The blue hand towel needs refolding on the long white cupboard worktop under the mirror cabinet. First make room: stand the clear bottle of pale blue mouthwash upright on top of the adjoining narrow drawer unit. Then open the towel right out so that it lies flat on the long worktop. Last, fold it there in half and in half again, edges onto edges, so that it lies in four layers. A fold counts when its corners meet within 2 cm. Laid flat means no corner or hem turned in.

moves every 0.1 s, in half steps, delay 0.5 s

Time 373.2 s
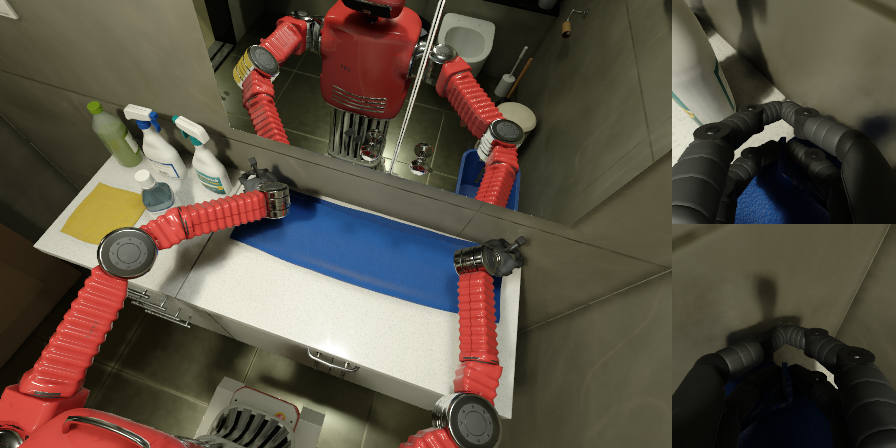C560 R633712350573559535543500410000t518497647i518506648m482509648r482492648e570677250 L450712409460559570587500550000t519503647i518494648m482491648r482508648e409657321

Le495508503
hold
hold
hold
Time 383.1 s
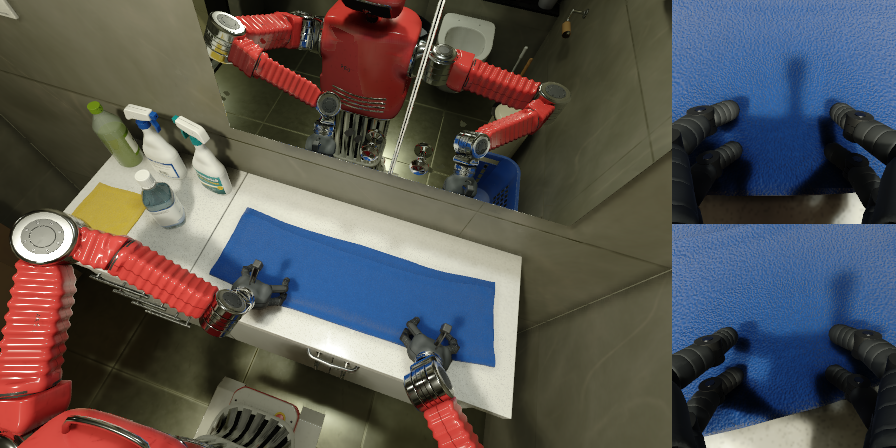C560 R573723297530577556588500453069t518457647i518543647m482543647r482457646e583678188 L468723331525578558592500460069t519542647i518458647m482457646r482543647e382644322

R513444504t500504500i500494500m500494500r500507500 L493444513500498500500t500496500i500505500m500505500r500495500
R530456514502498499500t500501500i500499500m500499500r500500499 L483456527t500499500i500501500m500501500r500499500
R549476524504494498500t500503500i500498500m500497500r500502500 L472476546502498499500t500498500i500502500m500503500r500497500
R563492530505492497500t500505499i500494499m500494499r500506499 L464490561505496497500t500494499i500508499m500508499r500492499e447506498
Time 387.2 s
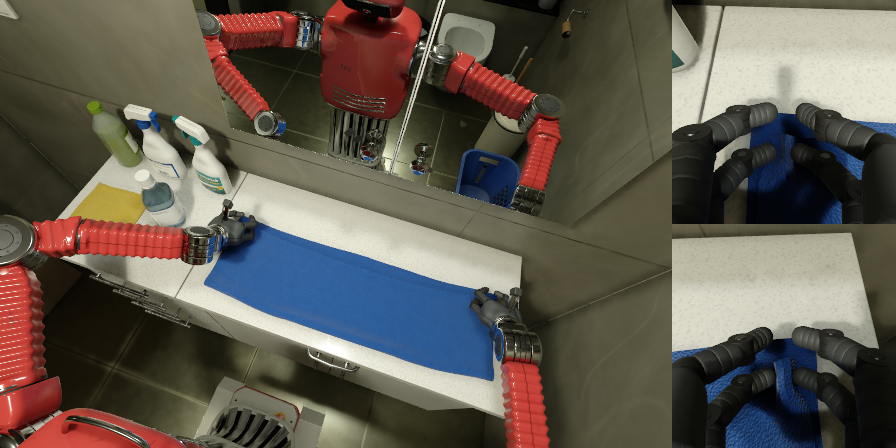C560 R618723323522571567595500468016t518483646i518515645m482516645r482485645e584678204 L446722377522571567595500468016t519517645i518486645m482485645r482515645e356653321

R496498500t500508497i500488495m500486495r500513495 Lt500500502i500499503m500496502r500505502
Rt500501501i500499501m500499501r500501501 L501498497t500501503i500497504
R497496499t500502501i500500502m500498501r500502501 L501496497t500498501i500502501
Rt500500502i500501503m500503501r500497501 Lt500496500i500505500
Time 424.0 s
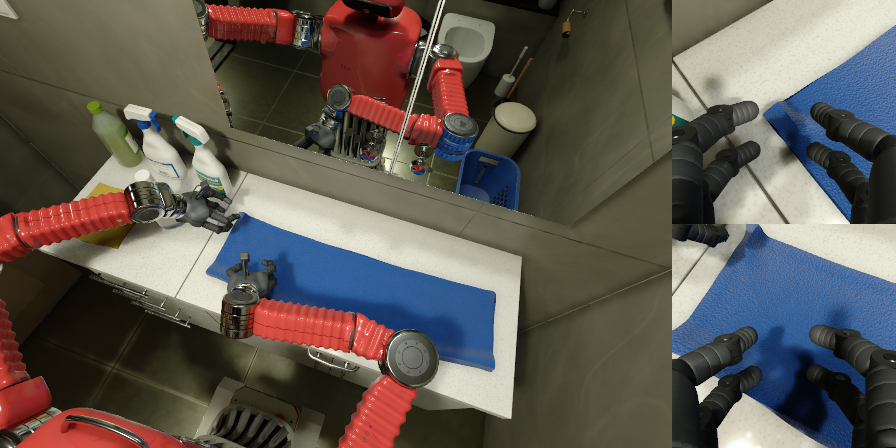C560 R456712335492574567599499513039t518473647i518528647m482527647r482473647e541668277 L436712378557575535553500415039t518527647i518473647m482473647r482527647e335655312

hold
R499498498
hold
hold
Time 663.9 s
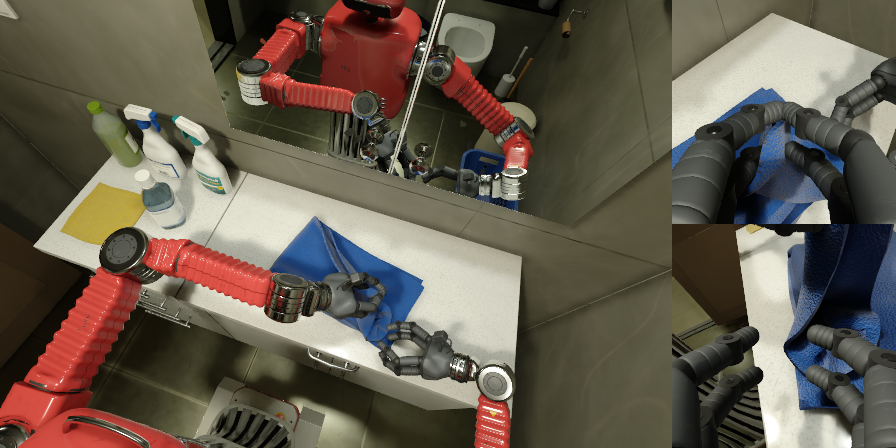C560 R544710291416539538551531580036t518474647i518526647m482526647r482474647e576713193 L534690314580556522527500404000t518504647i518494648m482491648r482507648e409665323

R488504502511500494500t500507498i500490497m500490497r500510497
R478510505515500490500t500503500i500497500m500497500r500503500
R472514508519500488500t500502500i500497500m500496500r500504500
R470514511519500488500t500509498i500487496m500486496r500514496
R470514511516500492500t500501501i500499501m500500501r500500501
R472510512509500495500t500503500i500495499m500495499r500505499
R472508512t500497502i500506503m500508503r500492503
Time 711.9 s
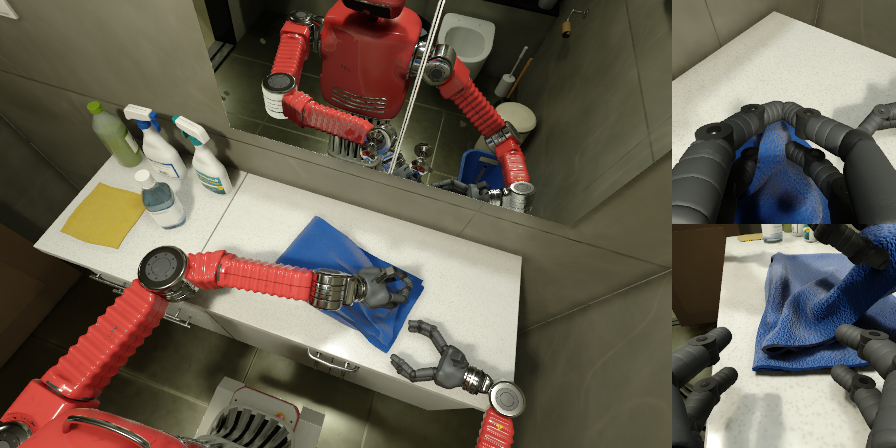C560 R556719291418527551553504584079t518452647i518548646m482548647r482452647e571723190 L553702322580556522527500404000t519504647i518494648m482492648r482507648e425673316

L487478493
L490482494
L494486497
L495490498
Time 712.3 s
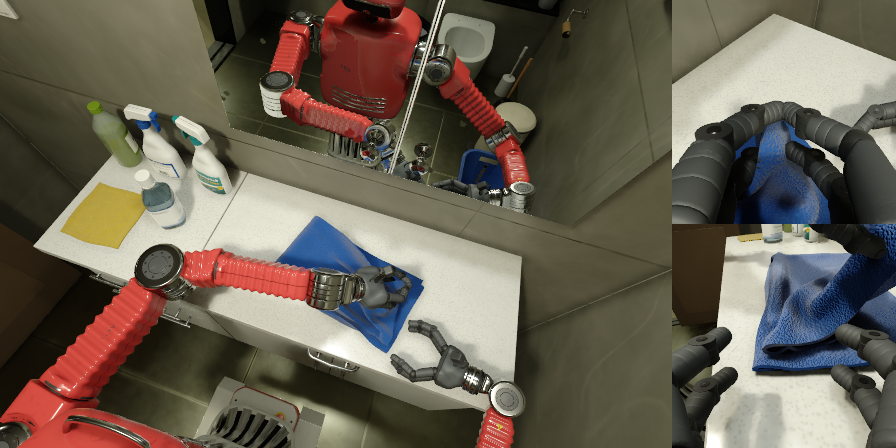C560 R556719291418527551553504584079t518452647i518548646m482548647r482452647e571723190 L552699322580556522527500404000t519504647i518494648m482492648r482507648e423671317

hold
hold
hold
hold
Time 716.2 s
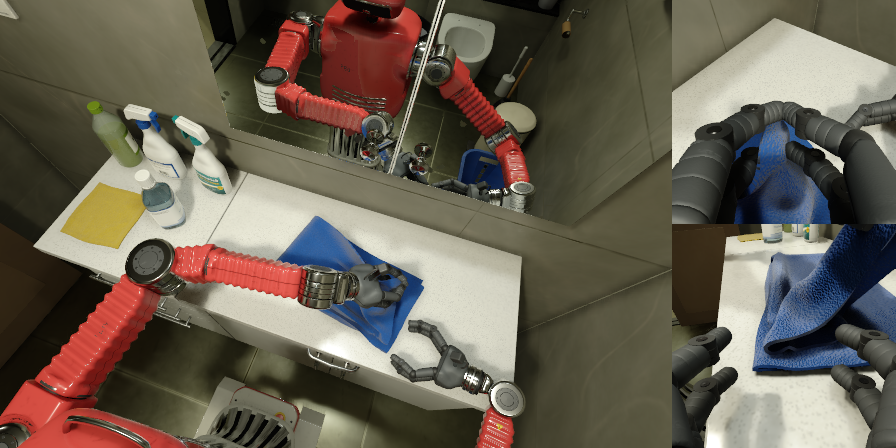C560 R556719291418527551553504584079t518452647i518548646m482548647r482452647e571723190 L548694321580556522527500404000t519504647i518494648m482492648r482508648e420669318

R469498514504502507500
R471498508e495506498
R471498506
R473498505
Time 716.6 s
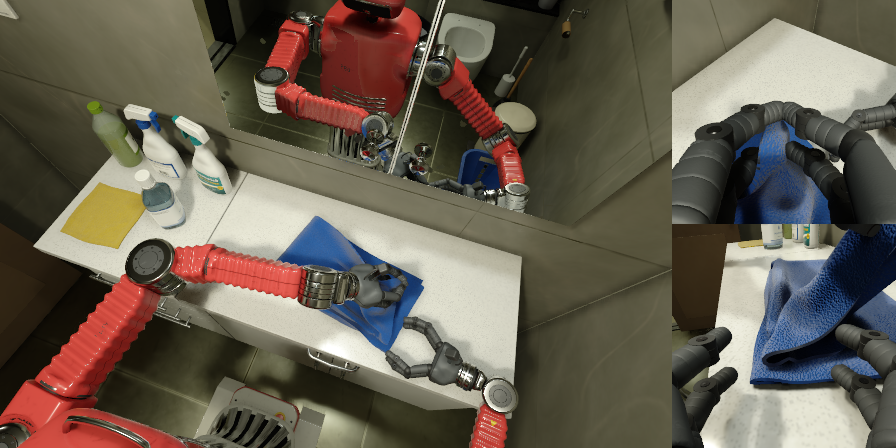C560 R552719294417523551553503585079t518452647i518548646m482548647r482452647e570725191 L548694321580556522527500404000t519504647i518494648m482492648r482508648e420669318

R474498502
R479498495
R484498486
R487498480
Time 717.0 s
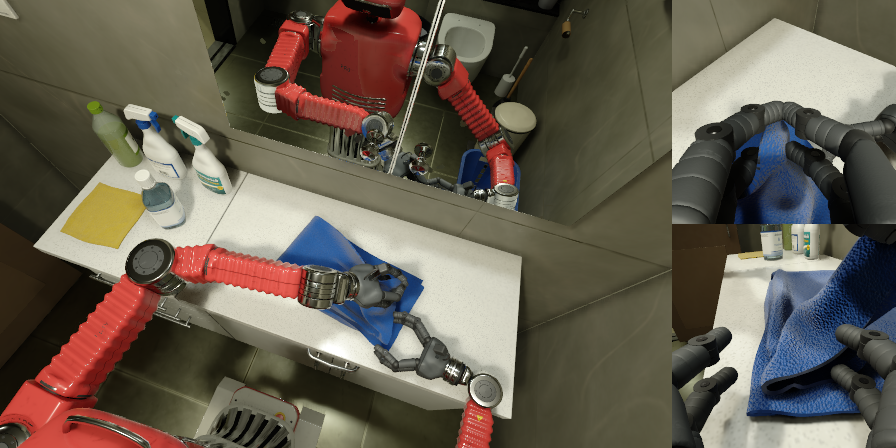C560 R545719297417519552554504584079t518452647i518548646m482548647r482452647e567729192 L548694321580556522527500404000t519504647i518494648m482492648r482508648e420669318

R491498478
R491498478
R491498478
R493498479
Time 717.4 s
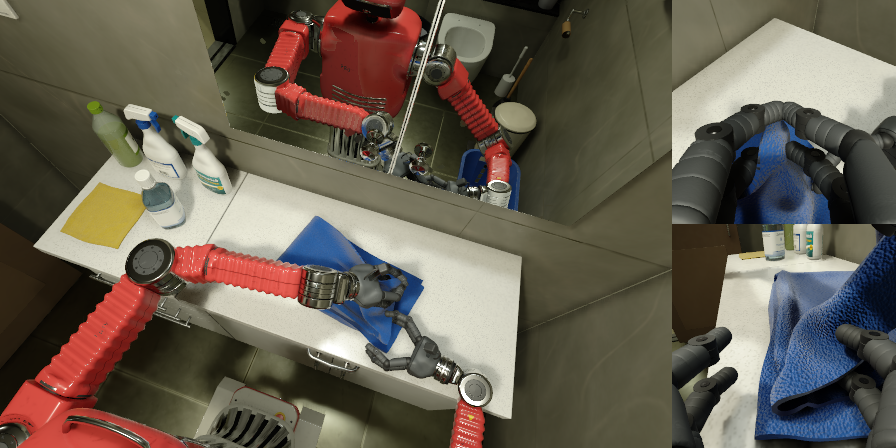C560 R541719297417519552554504584079t518452647i518548646m482548647r482452647e567730191 L548694321580556522527500404000t519504647i518494648m482492648r482508648e420669318

R493498479
R494496480
R494496480
R494498480
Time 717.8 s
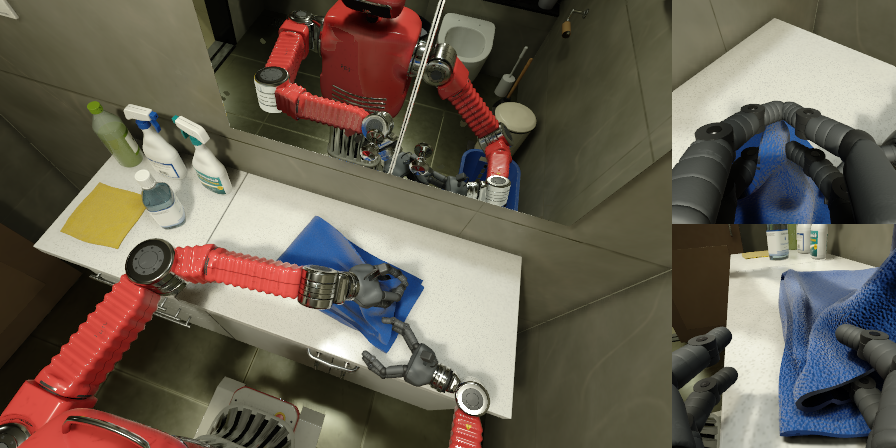C560 R539719293417519552554504584079t518452647i518548646m482548647r482452647e565730187 L548694321580556522527500404000t519504647i518494648m482492648r482508648e420669318

R494498480
R496496484
R497498490
hold
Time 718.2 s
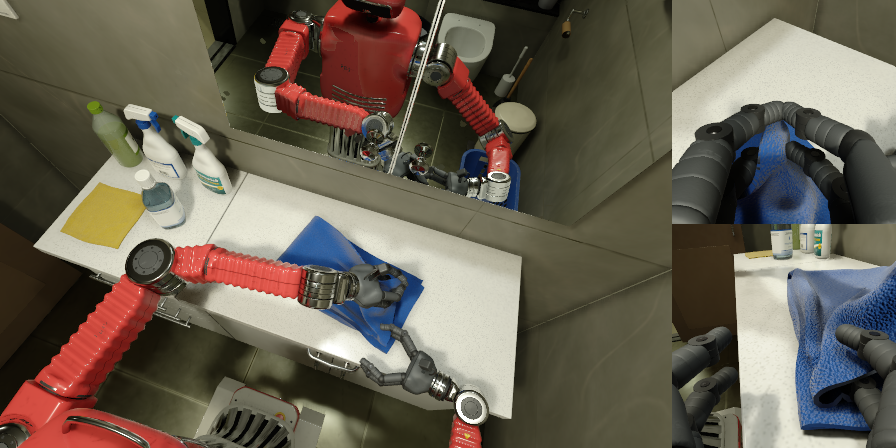C560 R537719289417519552554504584079t518452647i518548646m482548647r482452647e564731183 L548694321580556522527500404000t519504647i518494648m482492648r482508648e420669318

hold
hold
Rm500500499
hold
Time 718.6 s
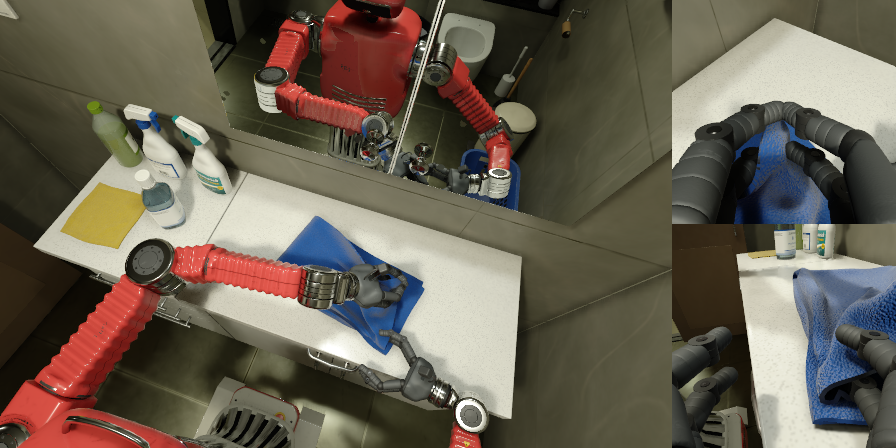C560 R537719286417519552554504584079t518452647i518548646m482548647r482452647e563731180 L548694321580556522527500404000t519504647i518494648m482492648r482508648e420669318

hold
hold
hold
hold
hold
Rm500499501
hold
hold
hold
hold
hold
hold
hold
hold
hold
hold
Rm500500499
hold
hold
hold
hold
hold
Rm500499501
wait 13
Rm500500499
hold
hold
hold
hold
R499496494 L501500497
R498494492 L501502497
R494492489m500499501 L502506495
R494492489 L501506493
R495492487 L501508493
R494494485 L502506495
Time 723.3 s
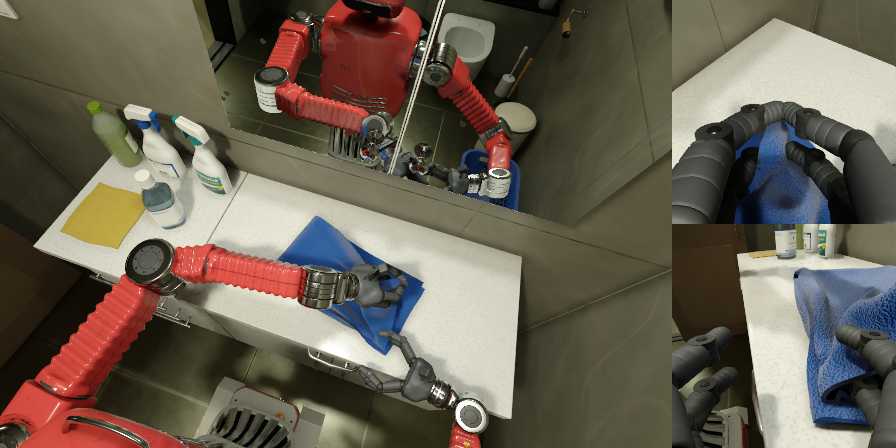C560 R536719285417519552554504584079t518452647i518548646m482549646r482452647e563731179 L548694321580556522527500404000t519504647i518494648m482492648r482508648e420669318

R494496485 L502506495
R495496487 L500506496
R495496487 L500504496
R496496488 L499504498
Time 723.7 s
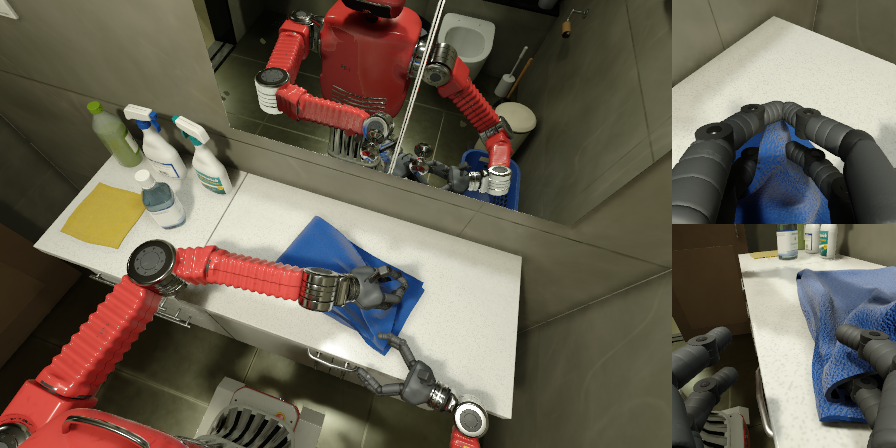C560 R536718284417519552554504584079t518452647i518548646m482549647r482452647e562731178 L549696320580556522527500404000t519504647i518494648m482492648r482508648e421669318

R498496492
hold
Rm500500499
L501496497
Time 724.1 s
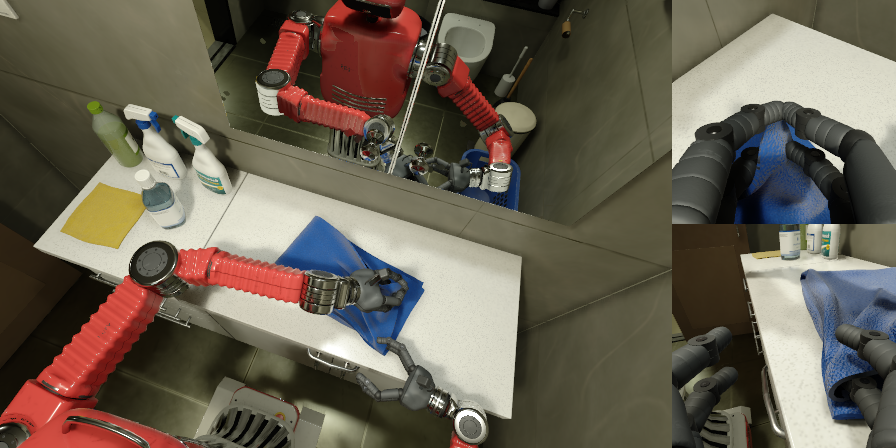C560 R535718281417519552554504584079t518452647i518548646m482548647r482452647e561731175 L549698319580556522527500404000t519504647i518494648m482492648r482508648e421670318

hold
Rm500499500
hold
hold
hold
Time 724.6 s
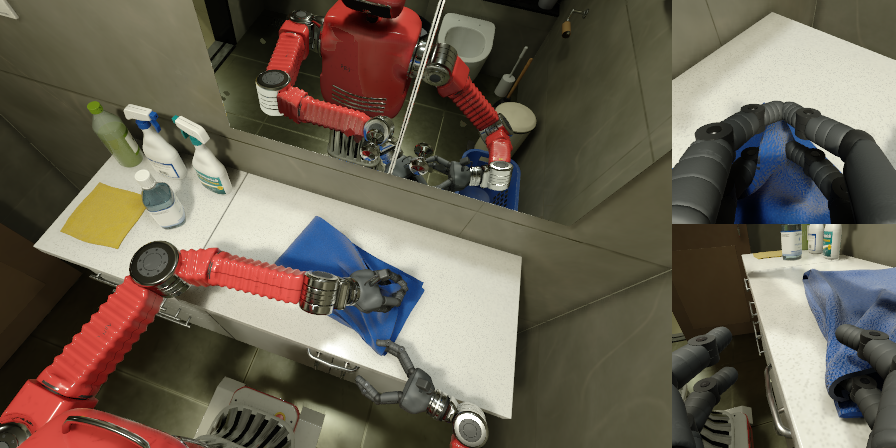C560 R534718280417519552554504584079t518452647i518548646m482548647r482452647e560732174 L549699319580556522527500404000t519504647i518494648m482492648r482508648e421671318

hold
hold
hold
Rm500499501
hold
hold
Rm500500499
Rm500501500
Rm500501500
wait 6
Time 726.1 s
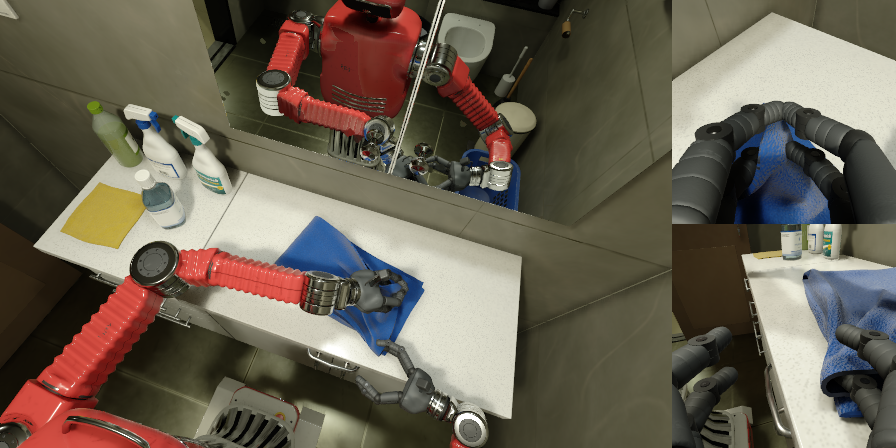C560 R534718280417519552554504584079t518452647i518548646m482548647r482452647e560732174 L549699319580556522527500404000t519504647i518494648m482492648r482508648e421671318

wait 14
L500500500
R497496499 L504502503
R496496500 L509506504
R496496500 L512508505
R496494500 L512510505
R496494500 L511510503
R496496500 L511508503
R497496499 L510508506
L510508506
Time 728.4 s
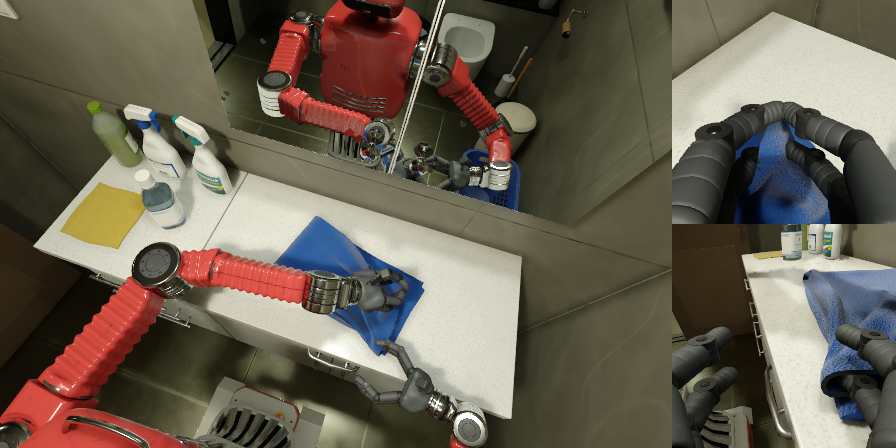C560 R534717280417519552554504584079t518452647i518548646m482548647r482452647e560732174 L551700320580556522527500404000t519504647i518494648m482492648r482508648e422672318

L509508504
L508506503
L508506503
L509506504
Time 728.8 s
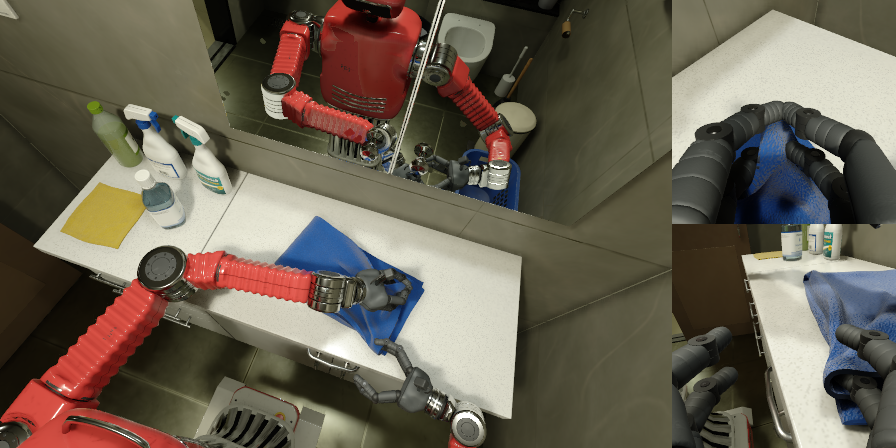C560 R533717280417519552554504584079t518452647i518548646m482548647r482452647e560732174 L553702321580556522527500404000t519504647i518494648m482492648r482508648e424673317

L507506505
R500496500 L506506503
L506504503
L505502502
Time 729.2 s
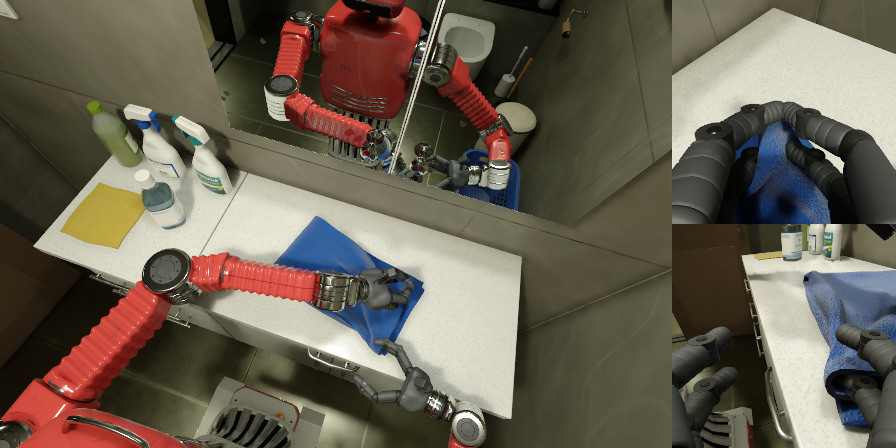C560 R533717280417519552554504584079t518452647i518548646m482548647r482452647e560732174 L555705322580556522527500404000t519504647i518494648m482492648r482508648e426675316

hold
hold
hold
hold
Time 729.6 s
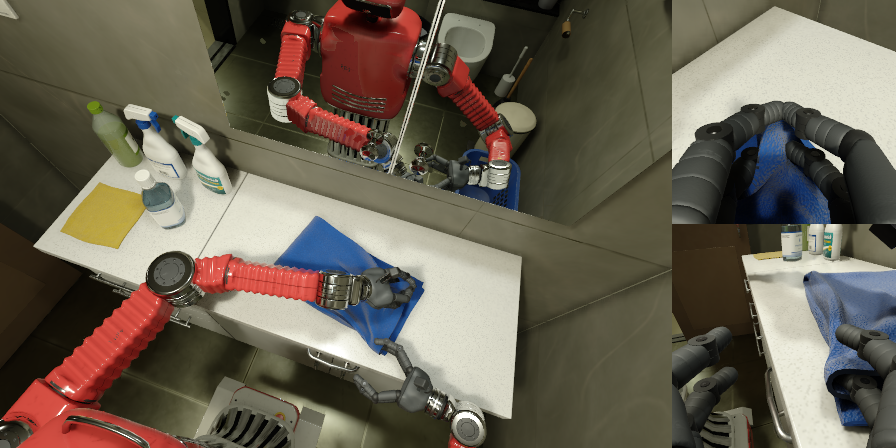C560 R533717280417519552554504584079t518452647i518548646m482549647r482452647e561731175 L557707324580556522527500404000t519504647i518494648m482492648r482508648e428676315

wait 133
Ri500499500
R502498499t500502500i500495500m500496500r500504500
R503498501t500511499i500482499m500483499r500517499
R502496504t500502500i500498500m500498500r500502500
R503496505t500503500i500499500m500499500r500501500
R503498505t500502500i500497500m500496500r500504500e509492504
R502498504t500510499i500485498m500485498r500515498
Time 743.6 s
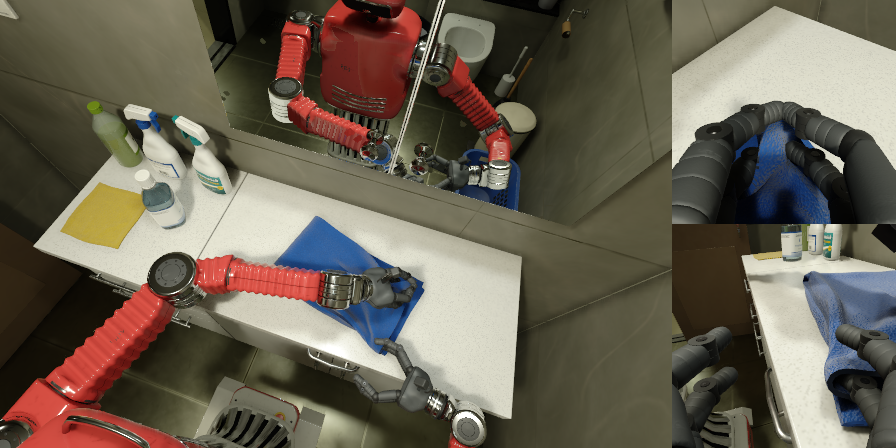C560 R533717280417519552554504584079t518452647i518548646m482549647r482452647e561731175 L557707324580556522527500404000t519504647i518494648m482492648r482508648e428676314

R502498504t500502500i500498500m500498500r500502500
R504496503t500502500i500501500m500499500r500501500
R505498504t500503500i500497500m500495500r500504500
R503498505t500511498i500484497m500484497r500516497
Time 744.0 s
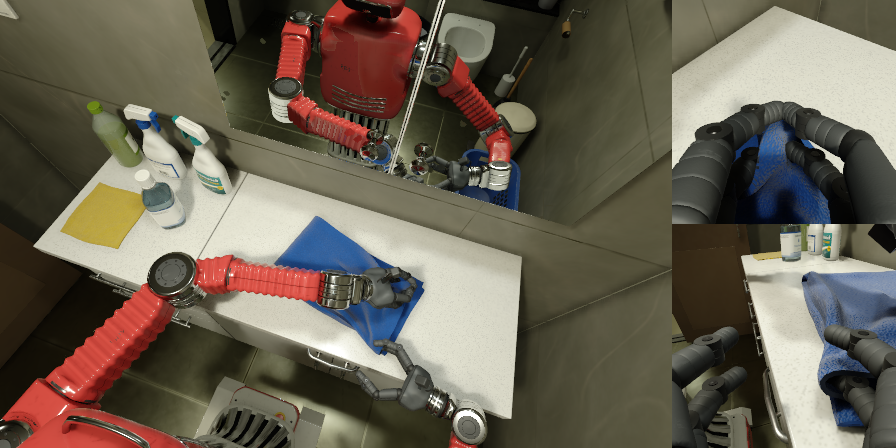C560 R534717281417519552554504584067t518457647i518540646m482543647r482458647e561731176 L557707324580556522527500404000t519504647i518494648m482492648r482508648e428676314

R503498505t500502500i500498500m500498500r500502500
R502496504t500502501i500501501m500500501r500499501
R504498503t500502501i500498501m500497501r500503501
R502498504t500512498i500483497m500482496r500517496
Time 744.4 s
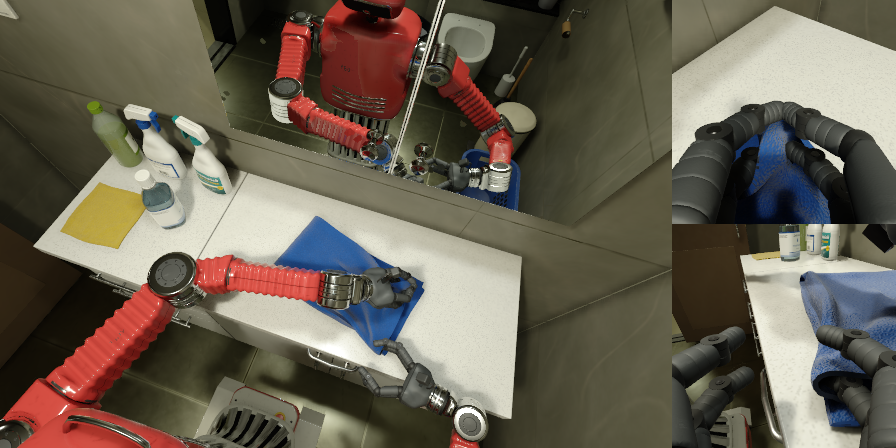C560 R535717282417519552554504584056t518463646i518534646m482536646r482465647e562730176 L557707324580556522527500404000t519504647i518494648m482492648r482508648e428676314

R503498505t500501500i500499500m500498500r500502500
R503496505t500501501i500501501m500500501r500499501
R504496503t500502501i500504502m500502502r500496502
R504498503i500499501m500498501r500501501
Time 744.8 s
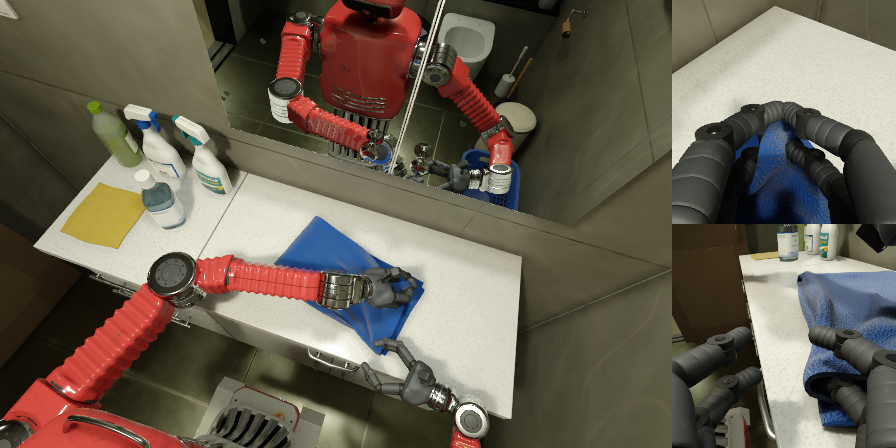C560 R535717284417519552554504584045t518468646i518528646m482530646r482472646e563730177 L557707324580556522527500404000t519504647i518494648m482492648r482508648e428676314

R502498504t500505500i500496500m500495500r500504500
R503498505t500505500i500495500m500495500r500504500
R503498505t500505499i500493498m500492498r500508498
Rt500501500i500499500m500499500r500501500
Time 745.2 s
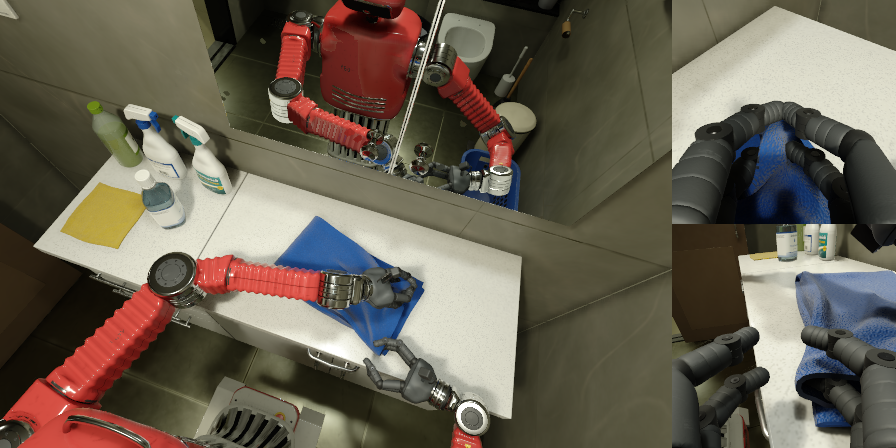C560 R536717285417519552554504584034t518473646i518523646m482524646r482478646e564730179 L557707324580556522527500404000t519504647i518494648m482492648r482508648e428676314

R504496503t500503500i500498500m500497500r500503500
R504496503t500504501i500498501m500498501r500502501
R502498504i500496500m500496500r500504500
Rt500504500i500496500m500496500r500504500
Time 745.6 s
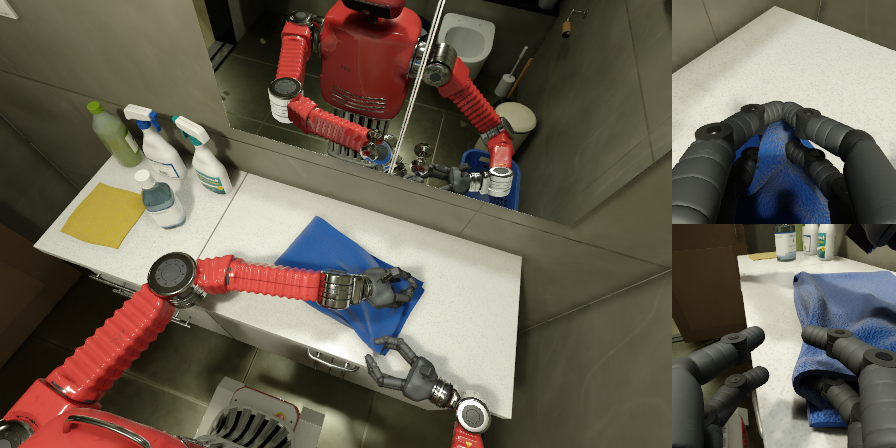C560 R537717286417519552554504584027t518478647i518521646m482521647r482479647e564730180 L557707324580556522527500404000t519504647i518494648m482492648r482508648e428676314

R501498502t500504499i500496499m500495499r500505499
R502496504t500512495i500485494m500484493r500515494
R502496504t500503500i500499500m500498500r500501500
R501498502t500502502i500499502m500498502r500501502
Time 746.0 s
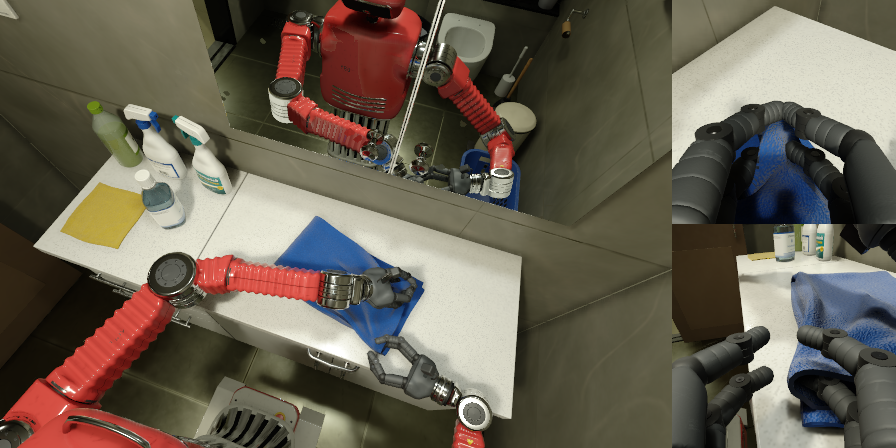C560 R538717287417519552554504584018t518483647i518517646m482516647r482484646e565730181 L557707324580556522527500404000t519504647i518494648m482492648r482508648e428676314

R501498502t500500502i500501503m500504502r500496502
Rt500504501
Rt500506500i500495500m500503500
Rt500505500i500495500
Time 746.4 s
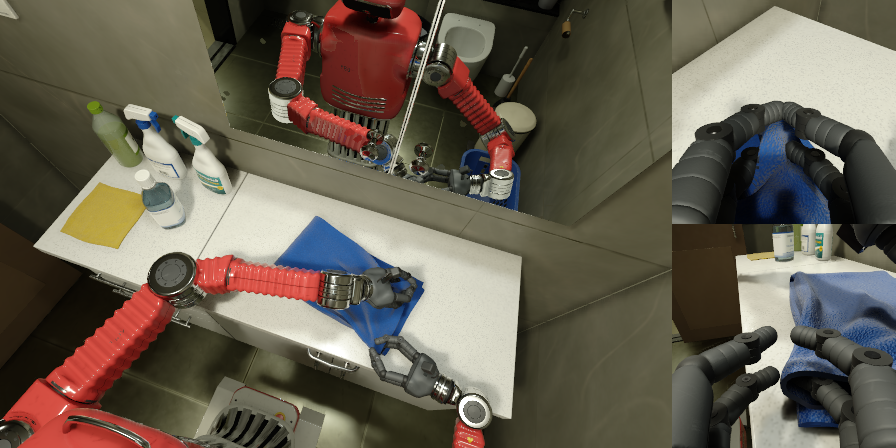C560 R538717288417519552554504584009t518488646i518513646m482512646r482488646e565729182 L557707324580556522527500404000t519504647i518494648m482492648r482508648e428676314

Rt500505500i500494500
Rt500505499i500493499
Ri500492499
Rt500513493i500482491m500484494r500515494
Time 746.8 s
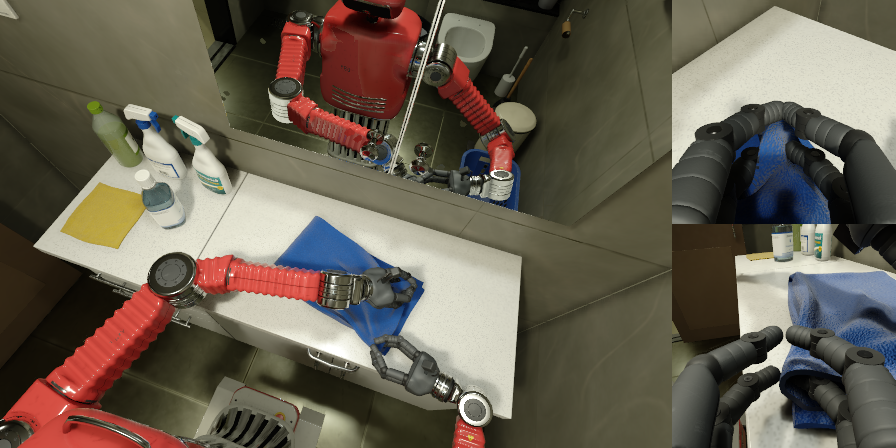C560 R538717288417519552554504584000t518493647i518509647m482511647r482489647e565729182 L557707324580556522527500404000t519504647i518494648m482492648r482508648e428676314

Rt500522487i500469481m500472485r500528485
R502498499t500529481i500461471m500465478r500535478
R505498497i500461472m500467479r500533479
R510498493
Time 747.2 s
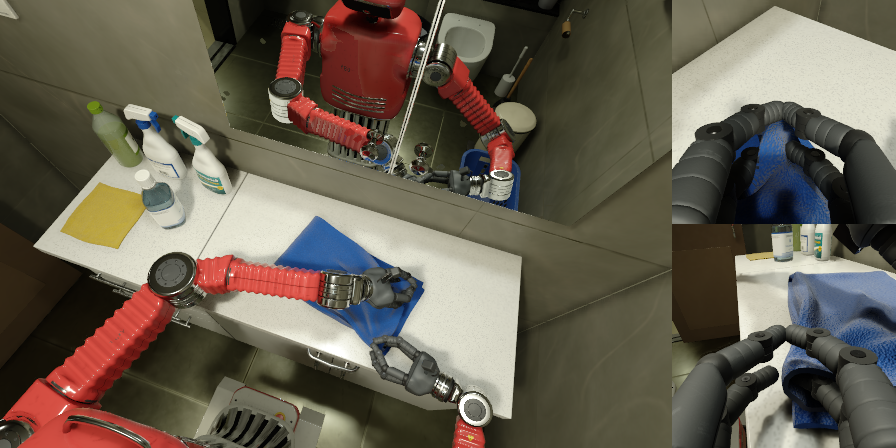C560 R538717288417519552554504584000t518496648i518508649m482512647r482487647e565729182 L557707324580556522527500404000t519504647i518494648m482492648r482508648e428676314

R513500491i500462473
R513500491
R512500492
R508498494
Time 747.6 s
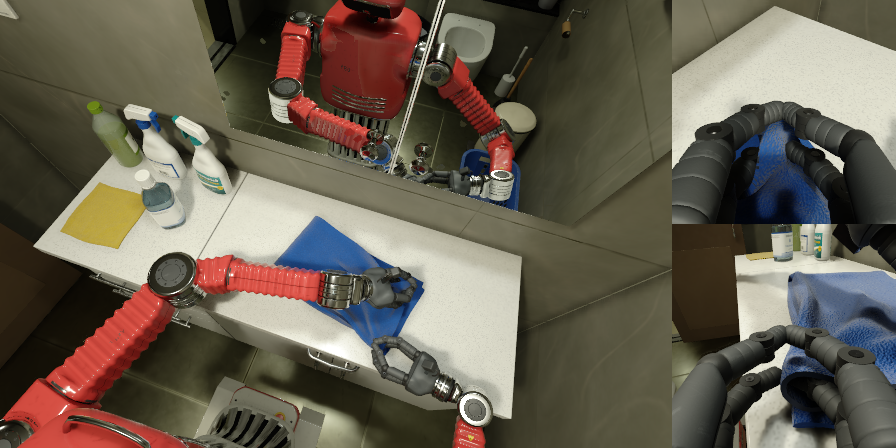C560 R538717288417519552554504584000t518497647i518507648m482508645r482492645e565729182 L557707324580556522527500404000t519504647i518494648m482492648r482508648e428676314

R504498495
hold
hold
hold
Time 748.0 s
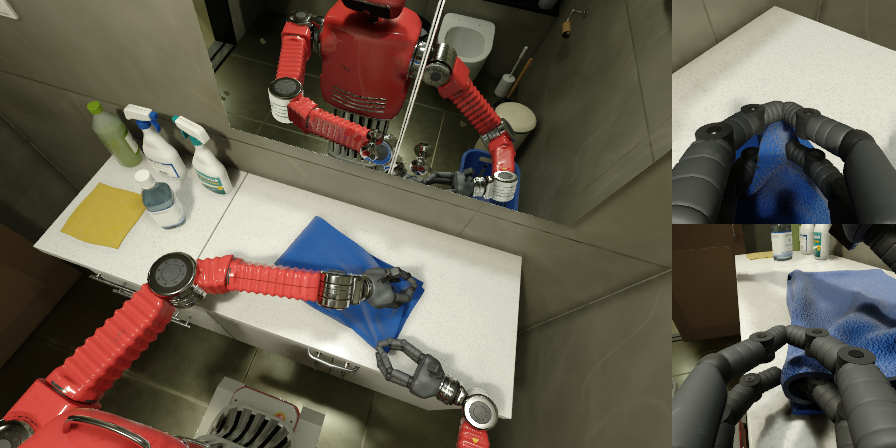C560 R541718287417519552554504584000t518497647i518507648m482508645r482492645e565729182 L557707324580556522527500404000t519504647i518494648m482492648r482508648e428676314

hold
hold
Rr500532480
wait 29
R500488500 L499492498
R498478501 L497484499
R494464501 L494472501
R492454502 L492462502
R492446502 L491456500
